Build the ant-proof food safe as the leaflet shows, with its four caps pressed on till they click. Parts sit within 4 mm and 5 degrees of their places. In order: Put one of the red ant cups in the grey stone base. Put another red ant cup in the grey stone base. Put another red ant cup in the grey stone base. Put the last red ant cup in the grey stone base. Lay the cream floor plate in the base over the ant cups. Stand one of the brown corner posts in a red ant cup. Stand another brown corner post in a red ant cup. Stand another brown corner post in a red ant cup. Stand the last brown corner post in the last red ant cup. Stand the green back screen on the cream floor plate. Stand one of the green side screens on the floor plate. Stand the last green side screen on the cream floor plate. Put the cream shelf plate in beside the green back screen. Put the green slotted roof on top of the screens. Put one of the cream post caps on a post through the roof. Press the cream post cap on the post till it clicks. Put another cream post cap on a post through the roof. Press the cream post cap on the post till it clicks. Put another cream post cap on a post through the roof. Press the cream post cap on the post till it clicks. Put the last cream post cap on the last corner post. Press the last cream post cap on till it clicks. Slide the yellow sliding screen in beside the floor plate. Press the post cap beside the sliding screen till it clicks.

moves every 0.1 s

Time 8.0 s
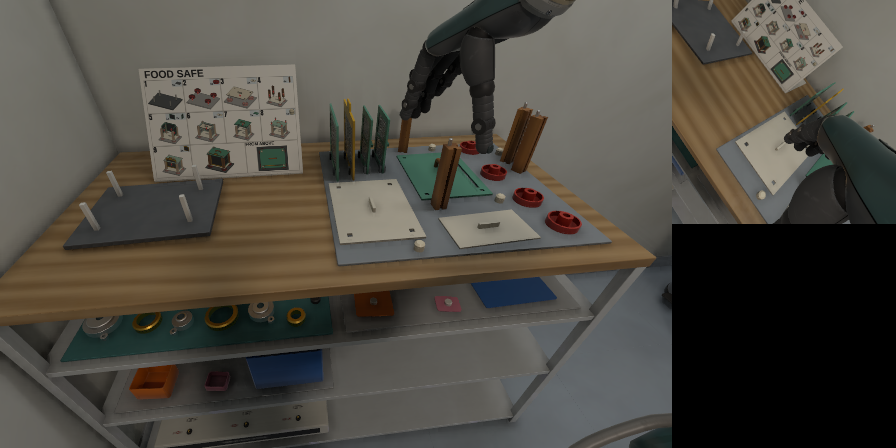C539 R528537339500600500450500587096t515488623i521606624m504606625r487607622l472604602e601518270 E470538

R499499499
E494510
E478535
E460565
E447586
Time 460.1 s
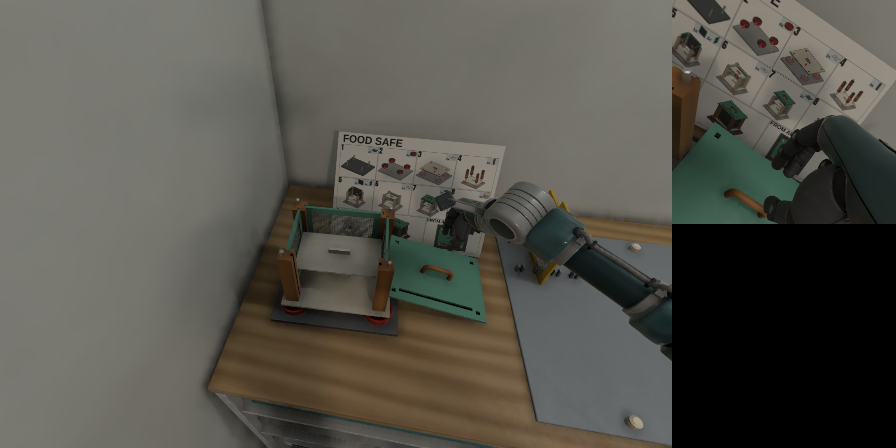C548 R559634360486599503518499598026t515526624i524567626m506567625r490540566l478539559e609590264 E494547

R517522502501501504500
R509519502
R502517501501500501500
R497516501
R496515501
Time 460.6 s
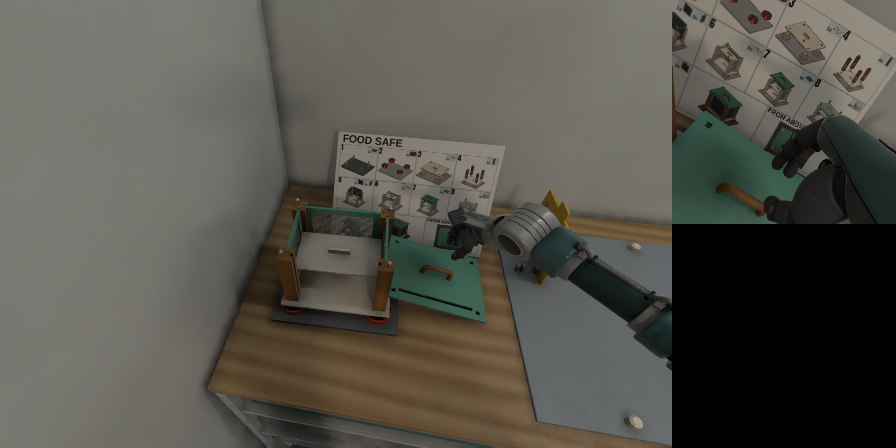C548 R564646361480598504519499598026t515526624i524567626m506567625r490540566l478539559e609592262 E494547

R497515500e497505503
R497515500
R496515500
R495516500
R496516500
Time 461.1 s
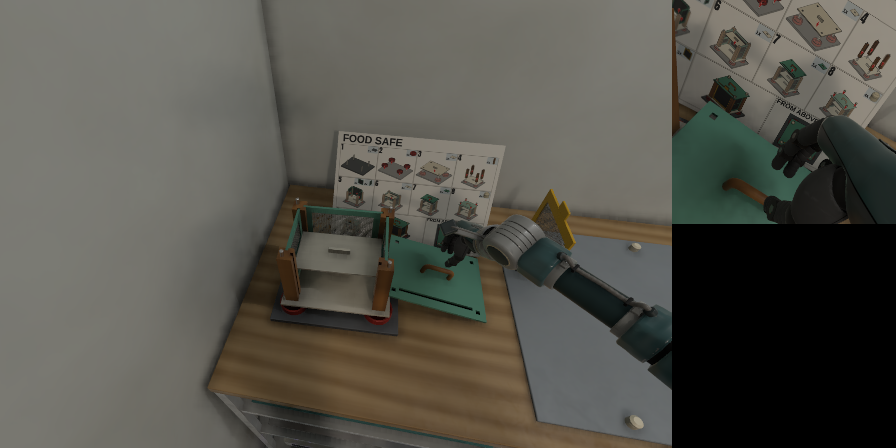C548 R563654362481598504519499598026t515526624i524567626m506567625r490540566l478539559e607595263 E494547

R497515500
R498513499
R498510498
R499506498
hold
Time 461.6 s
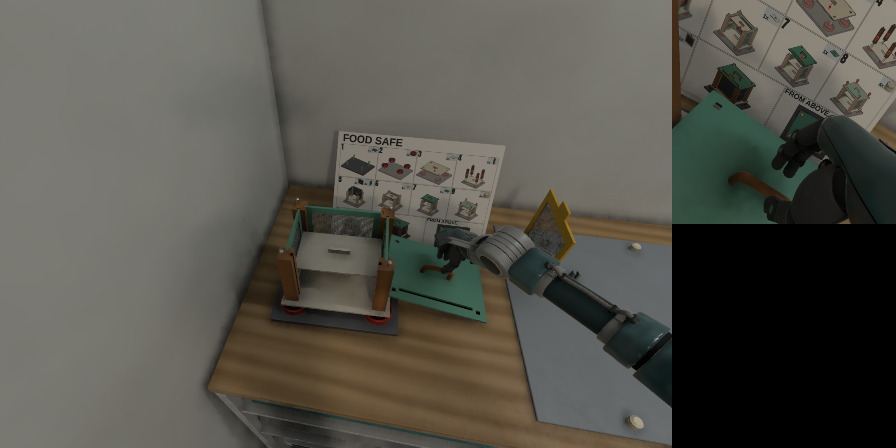C548 R562660362481598505519499598026t515526624i524567626m506567625r490540566l478539559e605598263 E494547

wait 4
R499498499
hold
hold
R499499499
hold
hold
R498502498
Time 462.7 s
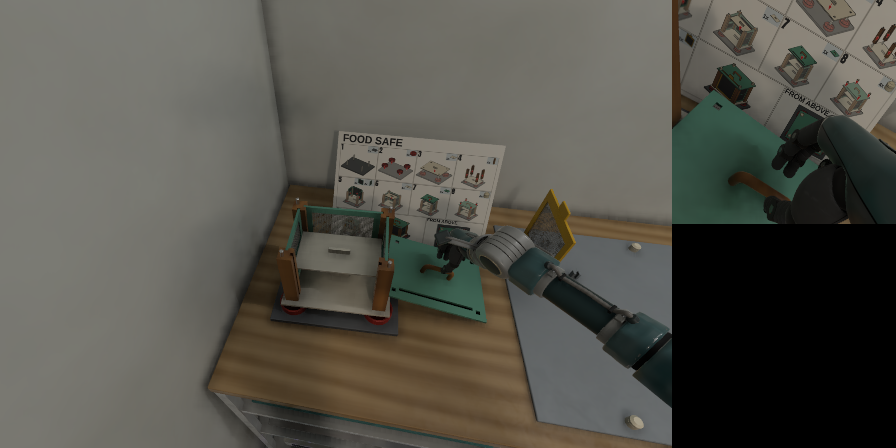C548 R562660362481598505519499598026t515526624i524567626m506567625r490540566l478539559e605598263 E494547

R497504498
R497508497
R497509498
R497512498
R496513499
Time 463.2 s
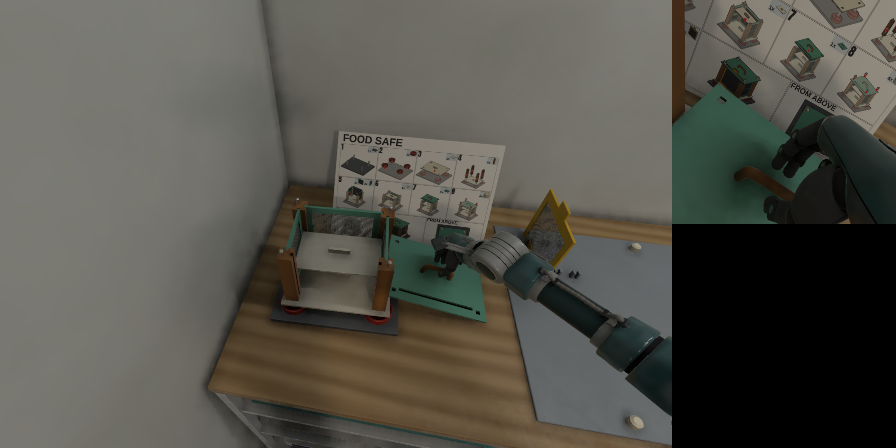C548 R561664362481598505519499598026t515526624i524567626m506567625r490540566l478539559e604601263 E494547

R496512498
R496509498
R498506499
R498504499
hold
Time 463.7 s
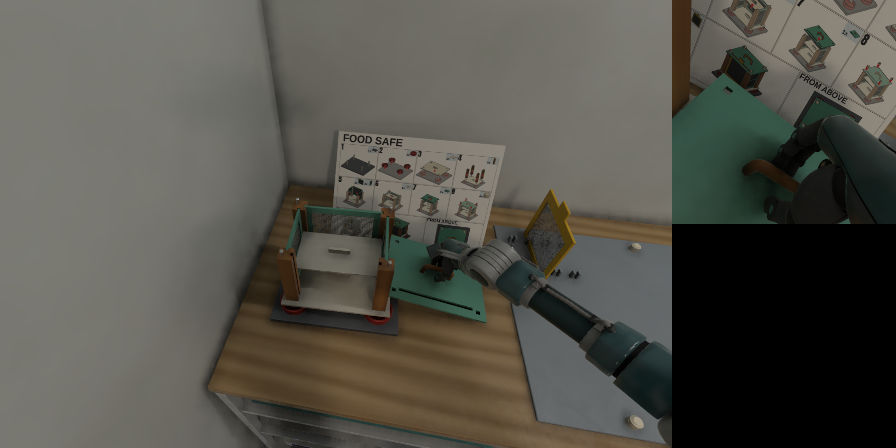C548 R560669362481598505519499598026t515526624i524567626m506567625r490540566l478539559e602603263 E494547

R498500499
hold
hold
Rt500504500i500496500m500497500
Rt500506500i500494500m500495500
Rt500506500i500494500m500495500
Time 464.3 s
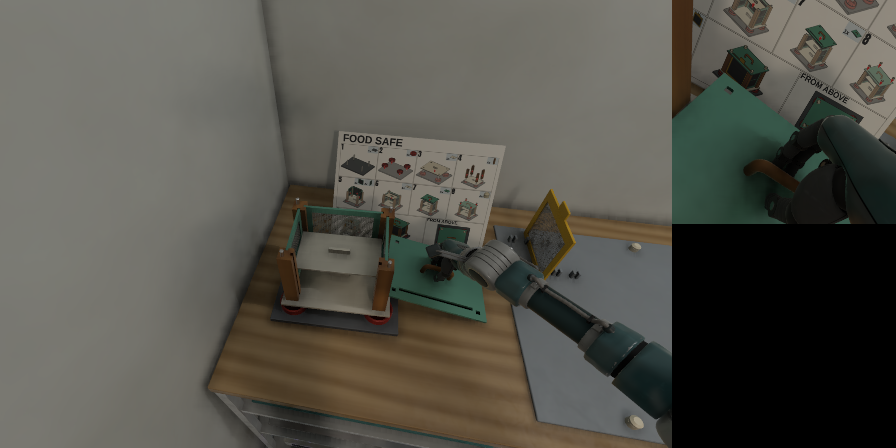C548 R560669362481598505519499598018t515530625i524563626m506564626r490540566l478539559e602603263 E494547

Rt500505500i500494500m500494500
Rt500505500i500494500m500494500
Rt500505500i500494500m500494500
Rt500505500i500494500m500494500
Rt500505500i500494500m500494500
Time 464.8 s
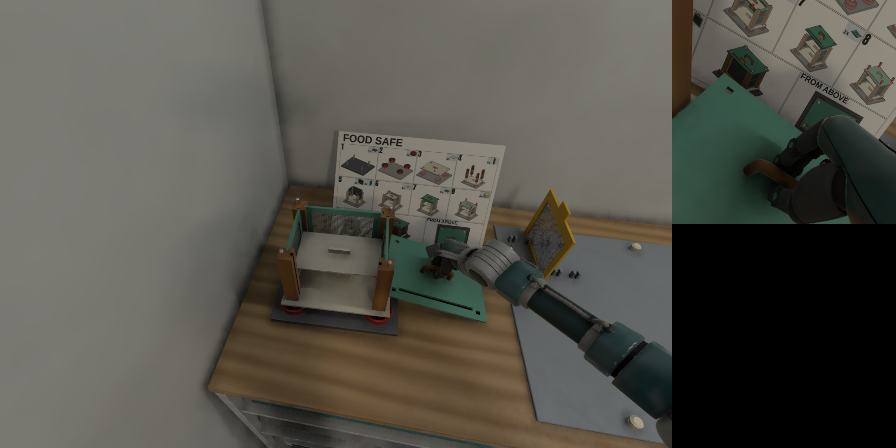C548 R560669362481598505519499598002t515538625i524554626m506555626r490540566l478539559e602603263 E494547

Rt500505500m500495500
Rt500501499m500499499
Rt502514494i497491496m499495496r500500499l500500499
Rt503527487i496485493m499490493r500500497l500500497
Rt505534482i495482491m499486492l501500497
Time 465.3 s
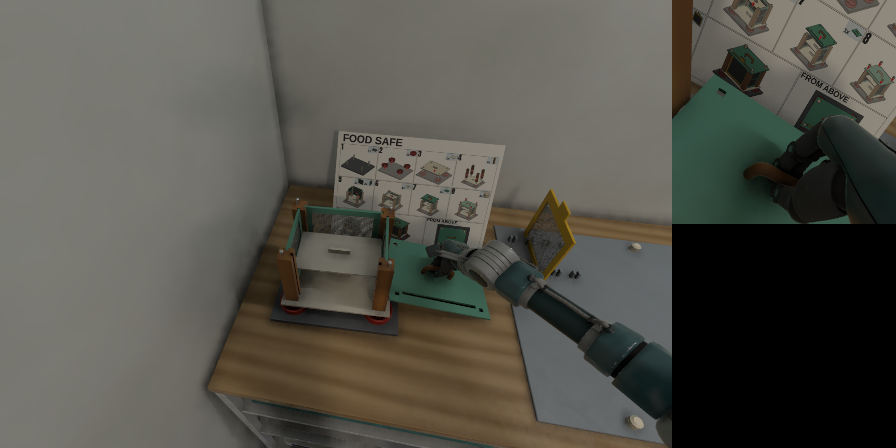C548 R560669361481598504519499598000t515542623i524550625m506549623r490540564l478539557e602603263 E494547

Rt505531484m499488493r500500497
R499498499i495485493r500500497l501501498
R500496498t504528485l500500498
R502493497r500500497l500500498
R503491496r500500497l500500498
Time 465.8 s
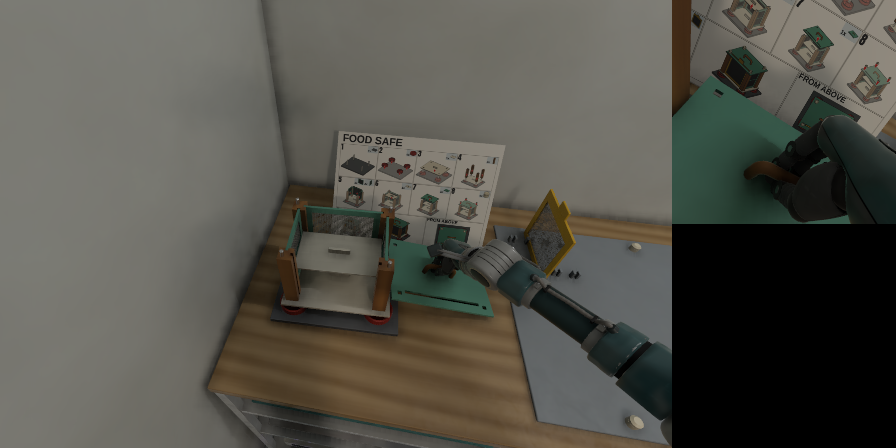C548 R561668361481598505519499598000t516544622i525550625m505547622r490540560l479540554e603603262 E494547

R503491496l500501498
R503491496500500499500r500501498l500501498
R502491496500500498500i494484492r500501498l500501498
R502491496500500497500
R501492496500500497500r500501499l500501499
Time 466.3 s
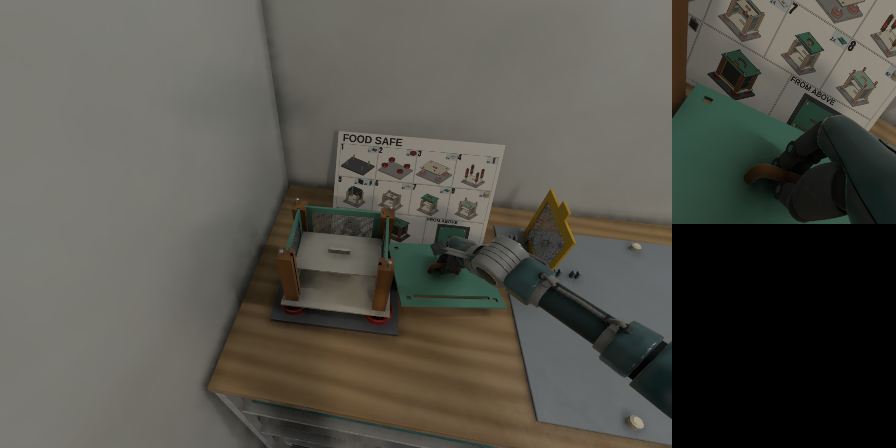C548 R562664359483599505519499598000t515545622i524550625m505547622r490541557l478541551e605600261 E494547

R501492496499501496500t504527486
R501493496499501496500m500490494r499502499
R501492496500500496500
R501493496500500496500t504526486
R500492495500501496500
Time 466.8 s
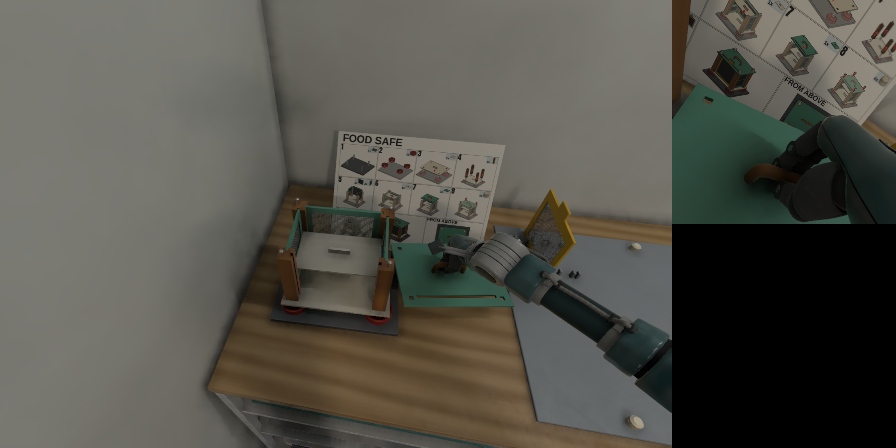C548 R564661358489599504520498598000t515545622i524550625m505547622r490542556l478542551e606599261 E494547

R500492496500501496500m500489493
R501492496500500496500
R501492496500500496500
R500492495499501495500
R500492495499501496500
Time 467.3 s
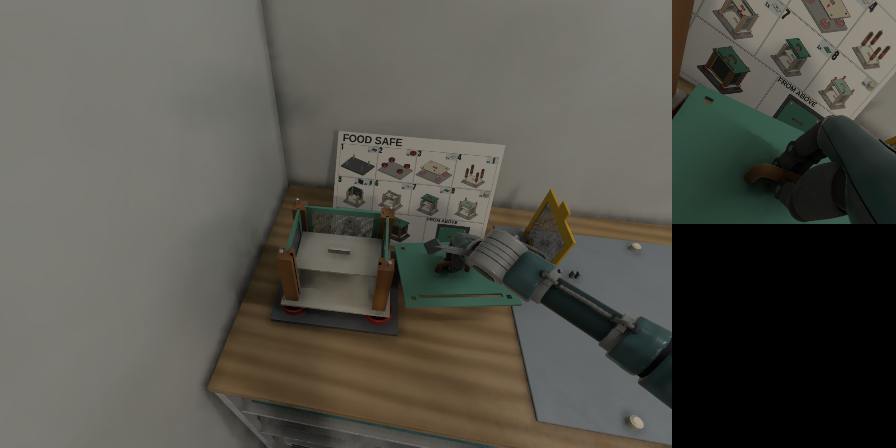C548 R564657356498600503521498598000t515545622i524550625m505546622r490543556l478542551e606598261 E494547

R499493496500500496500
R501494496500500497500
hold
Rm499489492
hold
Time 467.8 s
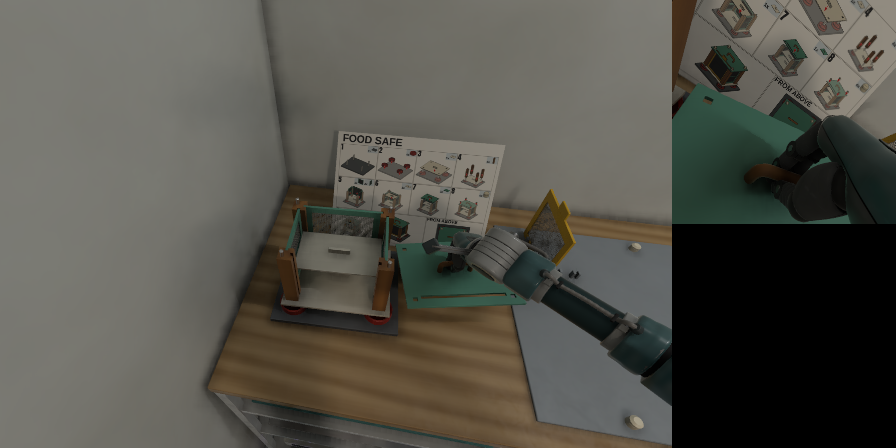C548 R565656355501600503521497598000t515545622i524550625m506546622r490543556l478542551e607597261 E494547

hold
R499492498501501500500t503526487
R499486496
R498482495502502501500
R498483494502502501500m498489492
